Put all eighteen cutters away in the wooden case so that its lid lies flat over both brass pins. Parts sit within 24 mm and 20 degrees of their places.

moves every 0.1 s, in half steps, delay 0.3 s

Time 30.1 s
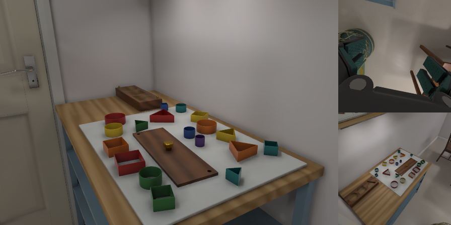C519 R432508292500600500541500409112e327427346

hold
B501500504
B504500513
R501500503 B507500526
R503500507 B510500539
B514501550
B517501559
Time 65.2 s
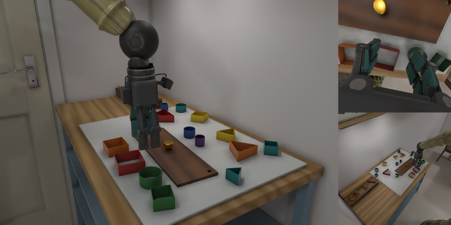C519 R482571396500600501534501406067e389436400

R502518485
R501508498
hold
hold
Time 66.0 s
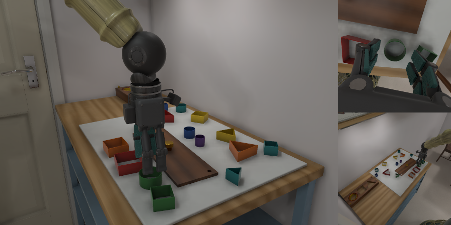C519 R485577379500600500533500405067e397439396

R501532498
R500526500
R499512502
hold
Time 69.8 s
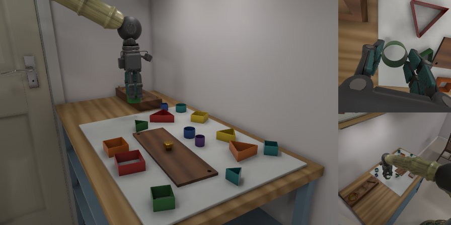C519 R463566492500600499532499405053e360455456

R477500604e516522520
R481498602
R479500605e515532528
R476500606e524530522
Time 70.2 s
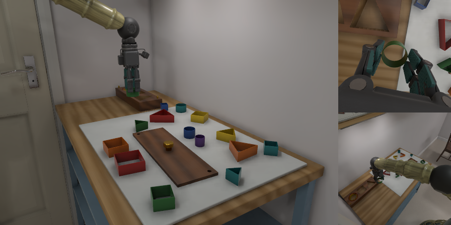C519 R458566515500600499532499405053e363459459

R481500602
R481500602
R479500605
R479500605
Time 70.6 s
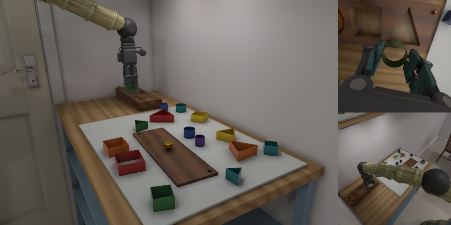C519 R453566538500600499532499405053e367466466

R480502600
R481508590
R487514574
R493518550
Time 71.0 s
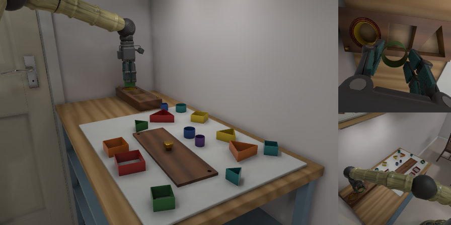C519 R449565561500600499532499405053e370479475

R495518527
R498510511
R499502502
hold
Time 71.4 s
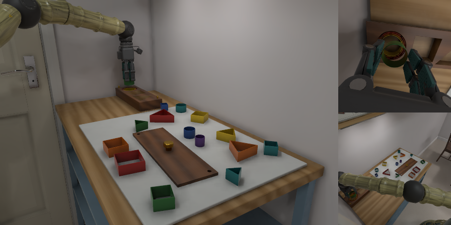C519 R446568577500600499532499405053e375492482

hold
R500514500
R498526499
R498532499
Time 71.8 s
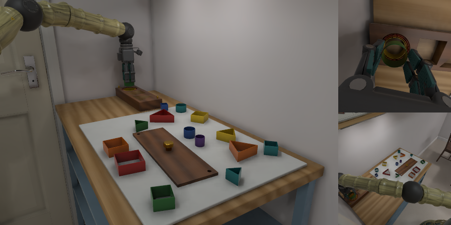C519 R446570579500600500532500405053e375493483

R500530500
R500528500
R500524500
R498514499
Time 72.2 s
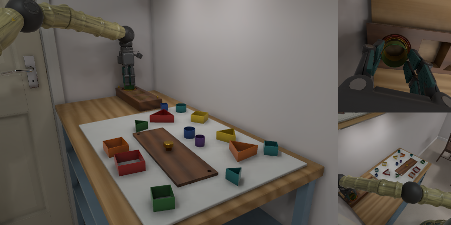C519 R445574579500600500532500405053e375494484

hold
hold
hold
R500500500500500500515
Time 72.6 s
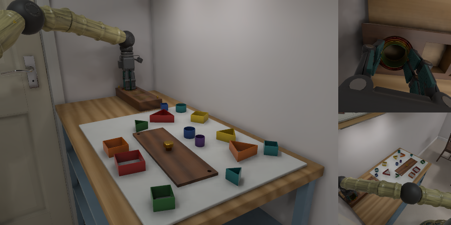C519 R446579579500600500532500405053e375496484

R500500500500500500506
hold
hold
R500494500
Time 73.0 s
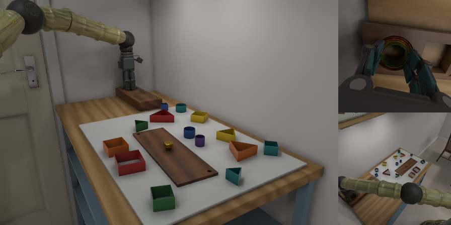C519 R445579579500600500532500405053e375496484

R503474495
R512454484
R535456458e506468480
R559472436
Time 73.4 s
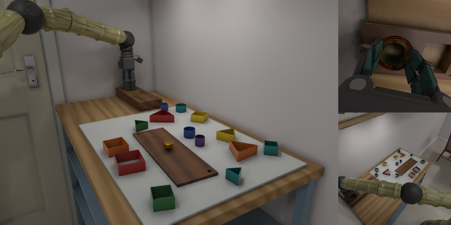C519 R446579579500600500532500405060e375496484

R571488424
R575494422
R573498421
R570498421
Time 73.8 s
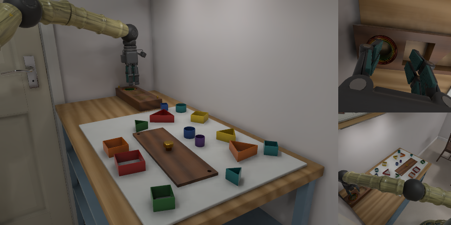C519 R453571571500600500532500405060e377489480

R572500420
R572498423e532484471
R572498423
R572500423
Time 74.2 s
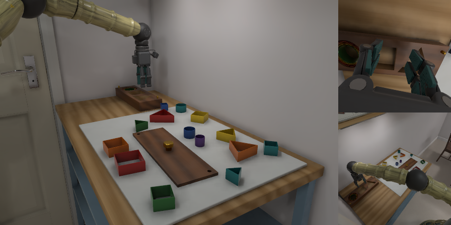C519 R469571553500600500532500405059e385482472

R573498421
R572498420
R570500421
R568502425
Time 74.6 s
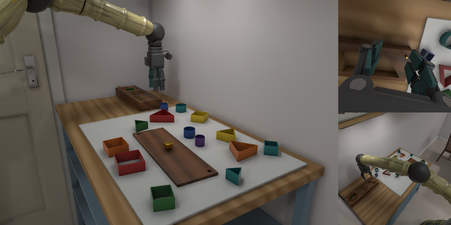C519 R485571536500600500533500405060e394479465

R563510433e536504476
R551518445
R530524467
R515522483
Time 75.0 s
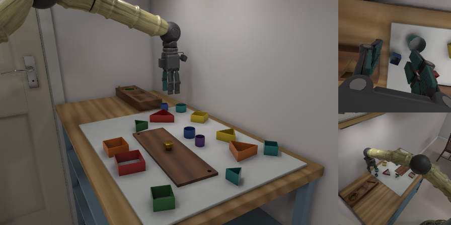C519 R501571518500600500533500405060e404477457

R504514493
hold
hold
hold
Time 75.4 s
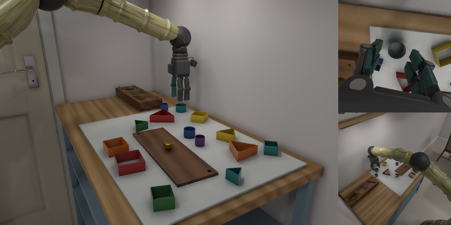C519 R509576510500600500532500405060e410479454

hold
hold
R501514498
R502530497
R502534497
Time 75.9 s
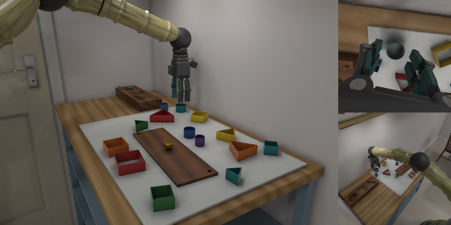C519 R509576510500600500532500405060e410479454

R501526498
R498512499
R497504501
hold
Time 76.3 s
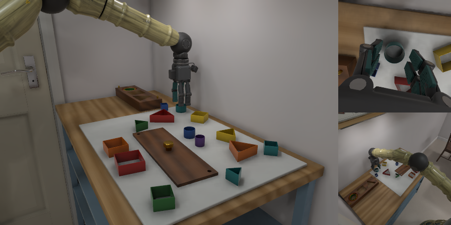C519 R510582509500600500532500405060e411481455

hold
R500498500500500500482
hold
hold
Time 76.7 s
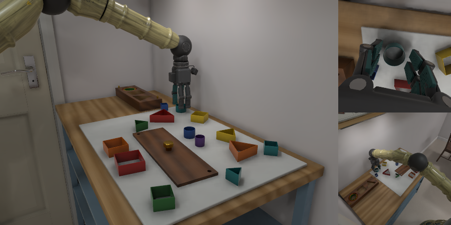C519 R510584509500600500532500405060e411482455

hold
R499496502
R497474501500500500496
R496446502
R484424514
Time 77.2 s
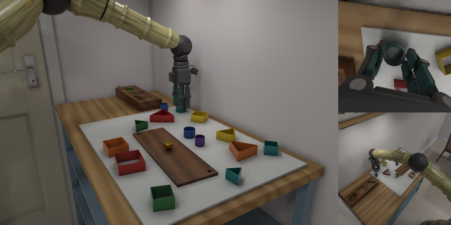C519 R510583509500600500532500405045e412482455

R469422530
R451446552
R439472568e451498533
R432490575e449504539
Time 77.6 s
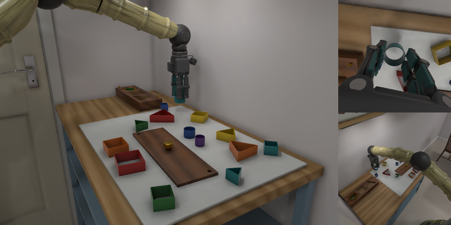C519 R508571511500600500532500405044e409478453

R428498577
R429500576
R430500574
R429500576
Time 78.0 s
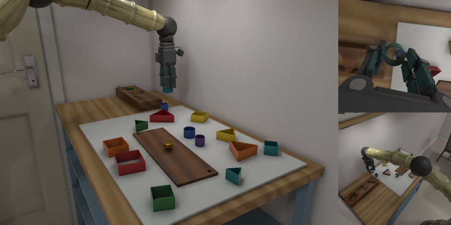C519 R494565526500600500532500405044e399476459

R429500576
R432500575
R432500575
R429500576
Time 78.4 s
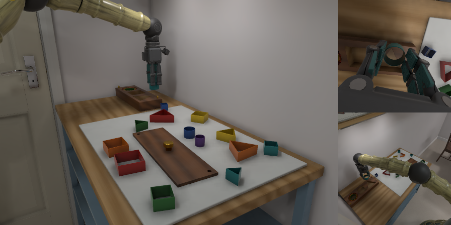C519 R479566543500600500532500405044e390478467

R429500576e463528533
R429500576
R431504572
R441508564
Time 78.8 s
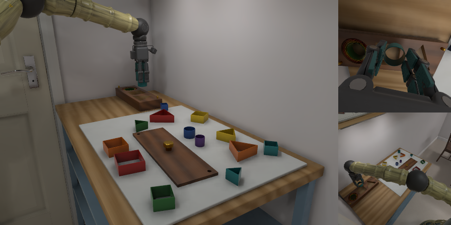C519 R463566560500600499532500405044e383483473

R450512554
R468516536
R483516520
R493512507
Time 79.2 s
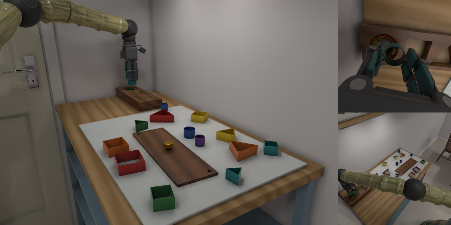C519 R449567575500600499532499405044e376490480

hold
hold
hold
hold
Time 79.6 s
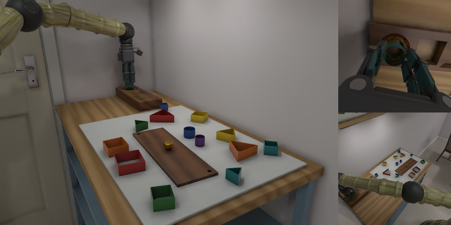C519 R446570579500600500532500405044e375494483

R501512498
R501524498
R501532498
R500530500
R500526500
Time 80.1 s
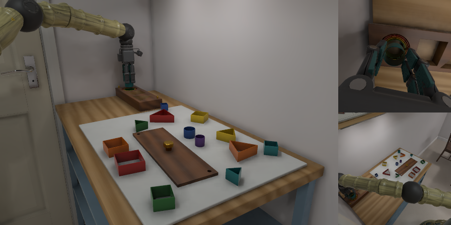C519 R446572579500600500532500405044e375494483

R498524499
R498514499
hold
hold
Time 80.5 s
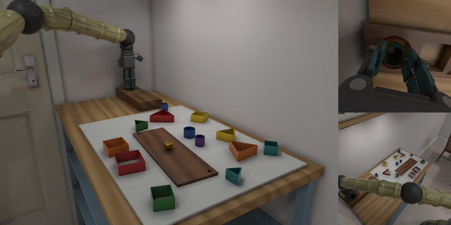C519 R446578579500600500532500405044e376496484

R500500500
R500500500500500500515
R500500500500500500507
hold
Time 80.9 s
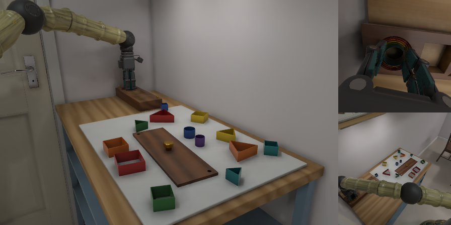C519 R446579579500600500532500405044e375496484

hold
R500496500
R501474494
R506454483
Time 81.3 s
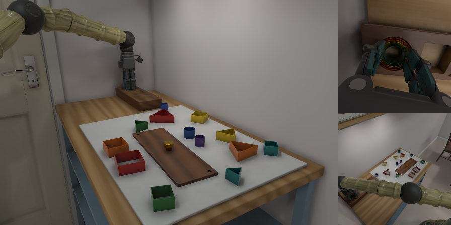C519 R446579579500600500532500405052e376496484

R524456451
R539472423e492442467
R546486408
R546494404
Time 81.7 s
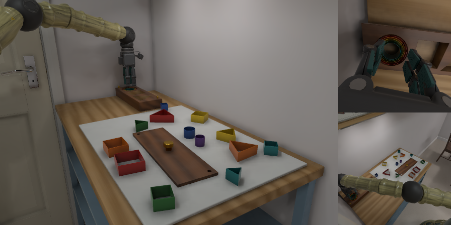C519 R447573576500600500532500405052e375493483

R546498404
R548498405
R547498407
R547498407
